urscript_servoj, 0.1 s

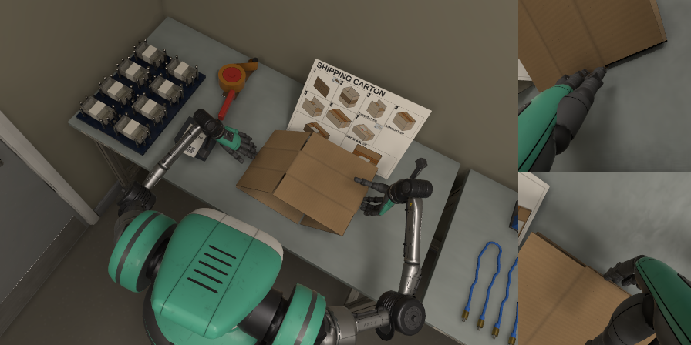R joints 66 54 -39 90 -93 102 -56, 539 -253 985, 9 82 -56, -6 -56 -83, 96, tips 15 -12 123, 20 99 126, 4 105 126, -13 107 122, -28 104 102. L joints 37 33 -18 93 58 -89 -52, 533 233 828, 5 20 -98, -33 93 17, 30, tips 56 -104 75, 26 -145 95, 5 -152 100, -18 -145 98, -39 -123 85. Torso joints 230. Base. Camera -67 -82 2122, 41 12 -91, 44 -90 8
servoj([1.1446, 0.9459, -0.6794, 1.5630, -1.6318, 1.7869, -0.9776]) # right
rq_move(0) # right
set_thumb([0.015, -0.012, 0.123]) # right
set_index([0.020, 0.099, 0.126]) # right
set_middle([0.004, 0.105, 0.126]) # right
set_ring([-0.013, 0.107, 0.122]) # right
set_little([-0.028, 0.104, 0.102]) # right
servoj([0.6508, 0.5727, -0.3079, 1.6233, 1.0039, -1.5593, -0.9101]) # left
rq_move(175) # left
set_thumb([0.056, -0.104, 0.075]) # left
set_index([0.026, -0.145, 0.095]) # left
set_middle([0.005, -0.152, 0.100]) # left
set_ring([-0.018, -0.145, 0.098]) # left
set_little([-0.039, -0.123, 0.085]) # left
set_torso([0.230])
set_base([0.000, 0.000, 0.0000])

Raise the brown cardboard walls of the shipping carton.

servoj([1.1363, 0.9371, -0.6532, 1.5546, -1.5807, 1.7707, -0.9802]) # right
rq_move(1) # right
set_index([0.021, 0.092, 0.127]) # right
servoj([0.6581, 0.5674, -0.3199, 1.6203, 1.0059, -1.5638, -0.9215]) # left
rq_move(166) # left
set_index([0.027, -0.142, 0.098]) # left
set_middle([0.012, -0.162, 0.086]) # left
set_ring([-0.017, -0.144, 0.097]) # left
set_little([-0.040, -0.123, 0.085]) # left
